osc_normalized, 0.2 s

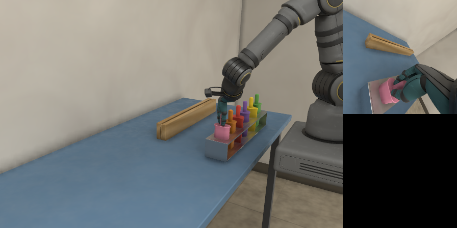R 361 136 127, 1 -3 -100, 52 -85 3, 9, tips 13 28 104, 20 49 105, 5 50 105. Base. Camera 7 1024 452, 50 -81 -30, -85 -53 1

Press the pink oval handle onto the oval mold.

[0.000, 0.000, 0.000, 0.000, 0.000, 0.000, 1.00, -0.001, -0.017, 0.005, 0.003, 0.006, 0.000, 0.000, 0.006, 0.001, 0.000, 0.000, 0.000]
